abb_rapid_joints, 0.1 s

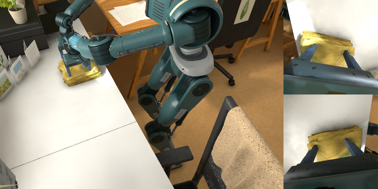R joints 64 34 -85 77 -105 73 120, 507 -177 67, -2 8 -100, -97 -24 0, 88. L joints 76 -1 -110 63 87 -58 -9, 479 -71 64, 4 -15 -99, 97 25 0, 88. Torso joints 433. Base. Camera 350 887 931, -13 -65 -75, -98 18 1
T_ROB_R: MoveAbsJ [63.8,33.7,-85.4,76.9,-105.0,72.8,119.7], vmax, fine, tool0;
T_ROB_R: g_MoveTo 88.4;
T_ROB_L: MoveAbsJ [76.0,-0.9,-109.9,63.2,87.2,-57.8,-8.5], vmax, fine, tool0;
T_ROB_L: g_MoveTo 88.0;
Set_torso [433.1];
Set_base [0.0,0.0,0.0];

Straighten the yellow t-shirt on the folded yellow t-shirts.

T_ROB_R: MoveAbsJ [64.0,33.8,-85.3,77.3,-104.9,73.2,119.9], vmax, fine, tool0;
T_ROB_L: MoveAbsJ [76.3,-0.7,-109.7,63.8,87.3,-58.1,-8.3], vmax, fine, tool0;
Set_base [0.0,0.1,0.0];
